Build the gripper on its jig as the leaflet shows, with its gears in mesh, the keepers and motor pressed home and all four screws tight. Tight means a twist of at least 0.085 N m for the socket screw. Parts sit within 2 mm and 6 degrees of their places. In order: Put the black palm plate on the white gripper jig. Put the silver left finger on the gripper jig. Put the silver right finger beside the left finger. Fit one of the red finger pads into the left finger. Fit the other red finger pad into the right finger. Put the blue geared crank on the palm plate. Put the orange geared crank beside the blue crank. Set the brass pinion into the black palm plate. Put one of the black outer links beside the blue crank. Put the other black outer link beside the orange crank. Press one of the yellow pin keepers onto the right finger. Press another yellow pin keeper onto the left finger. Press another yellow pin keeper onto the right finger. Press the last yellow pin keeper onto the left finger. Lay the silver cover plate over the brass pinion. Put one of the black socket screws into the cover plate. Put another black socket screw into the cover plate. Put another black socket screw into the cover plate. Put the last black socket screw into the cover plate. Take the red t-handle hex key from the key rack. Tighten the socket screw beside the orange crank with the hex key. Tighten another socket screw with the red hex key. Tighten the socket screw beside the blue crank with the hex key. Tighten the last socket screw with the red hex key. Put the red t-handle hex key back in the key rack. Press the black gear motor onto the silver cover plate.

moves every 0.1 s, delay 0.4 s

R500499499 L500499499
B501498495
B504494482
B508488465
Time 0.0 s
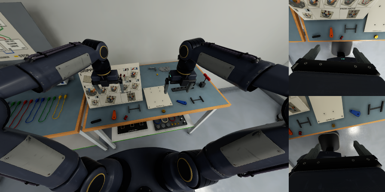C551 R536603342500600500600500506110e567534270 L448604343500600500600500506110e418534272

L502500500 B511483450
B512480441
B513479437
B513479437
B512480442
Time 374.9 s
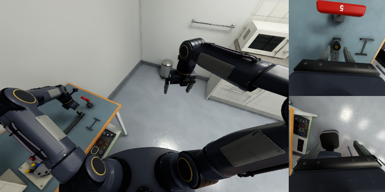C551 R536603342500600500600500506110e567534270 L362673357500600500590500456044e386567299

L500515499
L500509500
L501504499
L501500499
hold
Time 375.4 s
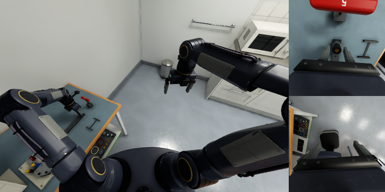C551 R536603342500600500600500506110e567534270 L361681357500600500590500456044e384572302

L500498500500500500460
L501499499500500500460
L501499499500500500460
hold
hold
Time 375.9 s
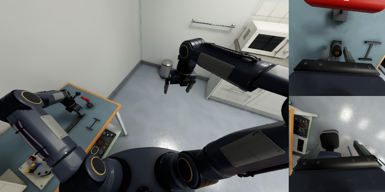C551 R536603342500600500600500506110e567534270 L361683357500600500590500456044e384573302

L501499499500500500467
hold
hold
hold
hold
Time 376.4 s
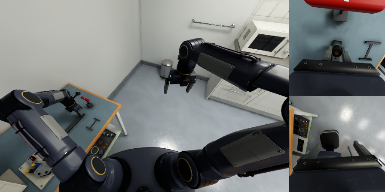C551 R536603342500600500600500506110e567534270 L361683357500600500590500456030e384573302

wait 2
L501489499
L500479496
L498471483
L496469467
L493476451
L493487440
L491494434
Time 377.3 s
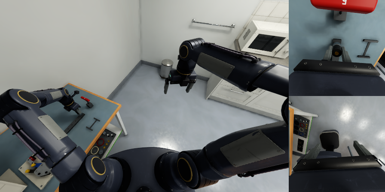C551 R536603342500600500600500506110e567534270 L361676354500600500590500456029e385568298

L491495435
L492496436
L492496435
L492496434
L492496436
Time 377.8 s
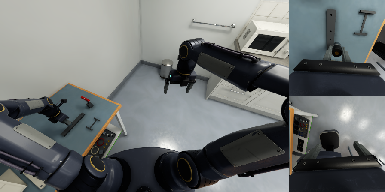C551 R536603342500600500600500506110e567534270 L356669324500600500590500456029e385553278

L491497436
L492498442
L494503452
L496508463
L498511479
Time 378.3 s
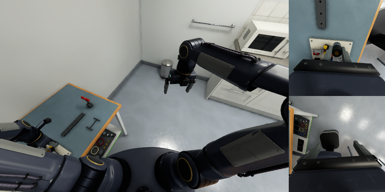C551 R536603342500600500600500506110e567534271 L350668289500600500590500456029e388546262

L499512490
L500507497500500501500
hold
hold
hold
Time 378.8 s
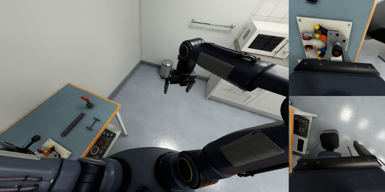C551 R536603342500600500600500506110e567534271 L347672273500600500590500456029e386547257

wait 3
L501501500
L500504500500501500500
L500504499
L501503499
L501502499
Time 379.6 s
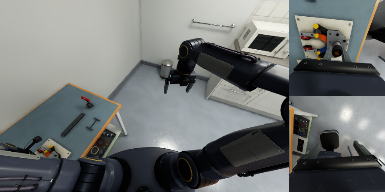C551 R536603342500600500600500506110e567534271 L347673273499600500590501456029e386548257

L501502499
L501502499
L501502499
L501502500
L500502500
